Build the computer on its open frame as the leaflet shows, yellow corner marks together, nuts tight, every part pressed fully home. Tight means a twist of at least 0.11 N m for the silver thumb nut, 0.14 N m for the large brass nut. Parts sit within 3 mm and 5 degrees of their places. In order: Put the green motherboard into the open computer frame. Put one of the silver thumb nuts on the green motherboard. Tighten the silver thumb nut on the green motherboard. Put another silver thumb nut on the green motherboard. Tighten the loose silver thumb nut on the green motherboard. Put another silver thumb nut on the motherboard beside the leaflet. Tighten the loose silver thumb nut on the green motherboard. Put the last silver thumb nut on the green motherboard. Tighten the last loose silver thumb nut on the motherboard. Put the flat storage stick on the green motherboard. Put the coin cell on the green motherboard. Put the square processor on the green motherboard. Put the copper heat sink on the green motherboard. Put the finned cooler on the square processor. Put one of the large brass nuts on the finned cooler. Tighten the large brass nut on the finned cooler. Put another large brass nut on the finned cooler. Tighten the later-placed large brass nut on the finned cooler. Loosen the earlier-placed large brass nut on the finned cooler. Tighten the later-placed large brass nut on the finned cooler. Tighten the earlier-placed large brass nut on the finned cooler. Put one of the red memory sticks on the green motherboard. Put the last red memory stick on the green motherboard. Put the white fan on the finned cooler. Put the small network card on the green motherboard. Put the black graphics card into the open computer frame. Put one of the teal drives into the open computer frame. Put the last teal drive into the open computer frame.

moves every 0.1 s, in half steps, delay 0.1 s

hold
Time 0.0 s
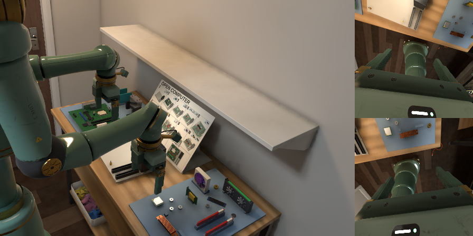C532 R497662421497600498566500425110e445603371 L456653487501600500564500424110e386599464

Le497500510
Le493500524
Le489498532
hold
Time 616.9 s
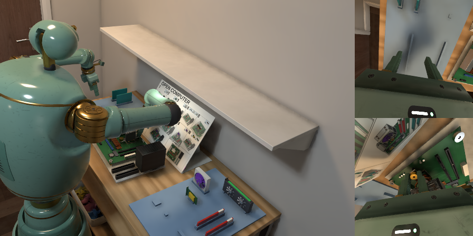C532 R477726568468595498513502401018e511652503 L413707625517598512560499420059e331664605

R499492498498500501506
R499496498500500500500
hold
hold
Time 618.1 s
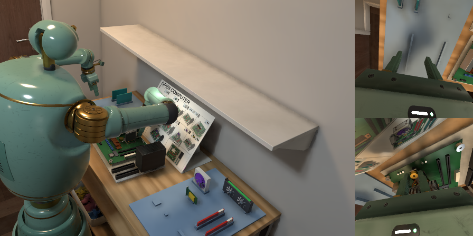C532 R477725568469594489538502407024e508653506 L412707625517598512560499420059e331664605

R499500498499464498500
R497500499499464498500
R499502498500464500500
R499502498500464500500
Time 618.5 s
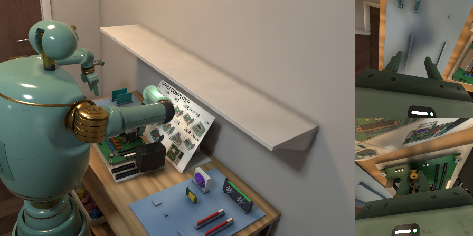C532 R477726568473595481562502421024e505654509 L412707625517598512560499420059e331664605

R500500500502464499500
R500498500502464499500
R499500498500464500500
R499500498500468500500
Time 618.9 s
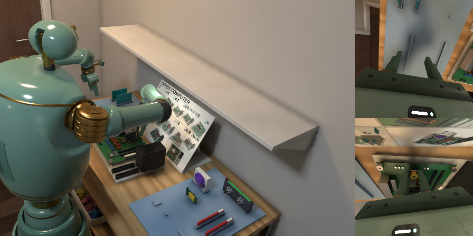C532 R478726568480595475581502442024e502655512 L412707625517598512560499420059e331664605

R500500500499476498500
R500500500499486498500
R499500498500494500500
hold
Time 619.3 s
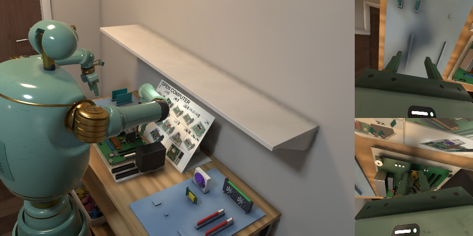C532 R478726568484595472589502455024e499656514 L412707625517598512560499420059e331664605

hold
R500498500500500500476
hold
hold
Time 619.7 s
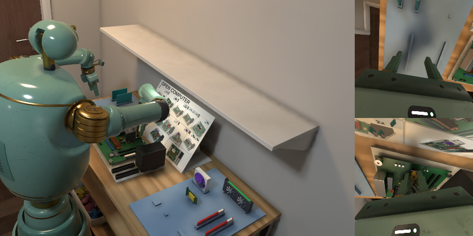C532 R478726568484595472589502455019e499656514 L412707625517598512560499420059e331664605

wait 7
R498498501500508500500
R498498501500514500500
R497498499500522500500
R497498499500528500500
